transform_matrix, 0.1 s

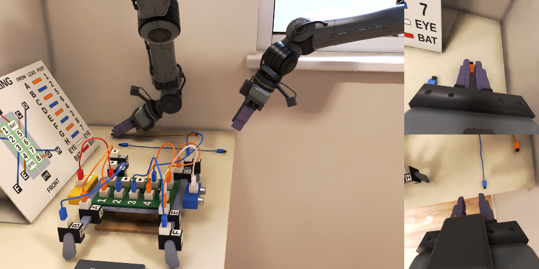R 376 88 115, 0 50 -87, 100 0 0, 31. L 501 479 23, -3 85 -52, 100 4 0, 13. Base. Camera -651 66 504, 92 11 -38, 12 -99 0
right matrix: 0.000 1.000 0.005 0.376 0.867 -0.002 0.499 0.088 0.499 0.004 -0.867 0.115; gripper: 0.031
left matrix: -0.021 0.999 -0.033 0.501 0.520 0.039 0.853 0.479 0.854 0.001 -0.521 0.023; gripper: 0.013
base: 0.000 0.000 0.000

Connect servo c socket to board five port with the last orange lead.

right matrix: 0.000 1.000 0.005 0.376 0.867 -0.002 0.499 0.087 0.499 0.004 -0.867 0.116
left matrix: -0.025 0.999 -0.035 0.486 0.569 0.043 0.821 0.474 0.822 0.000 -0.569 0.036; gripper: 0.000
